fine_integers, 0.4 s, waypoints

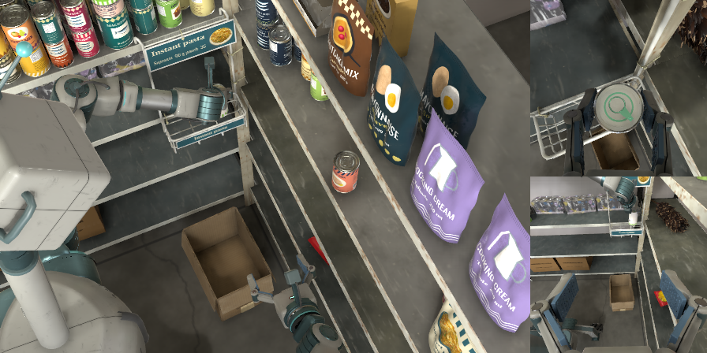R 431 47 995, 0 94 -35, 100 0 1, 96. L 521 654 786, 28 64 -71, 91 -41 0, 52. Base. Camera 211 -530 2419, 17 47 -86, 92 -39 -3
43076,4662,99525,-14600,-14714,-10247,9592,52072,65411,78648,-21677,-13984,-8805,5212,0,0,0

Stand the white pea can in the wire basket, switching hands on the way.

43068,4644,99543,-14590,-14710,-10251,9591,52630,66939,73288,-21680,-13950,-8871,4229,3,-6,0
